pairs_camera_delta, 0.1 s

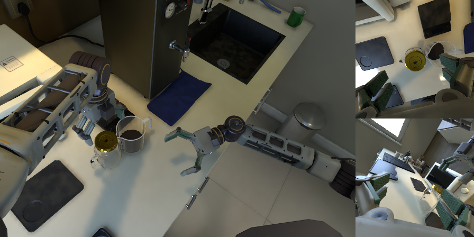R -13 120 813, -88 36 -30, -44 -86 26, 112. L -225 25 763, -12 58 80, 61 -60 52, 112. Camera 876, 13 -57 -81

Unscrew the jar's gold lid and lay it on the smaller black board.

R: position x=-13 y=+7 z=+18 rotation rx=-6.8 ry=+5.6 rz=+2.9 | L: position x=+3 y=+4 z=+15 rotation rx=-2.3 ry=+8.0 rz=+10.7
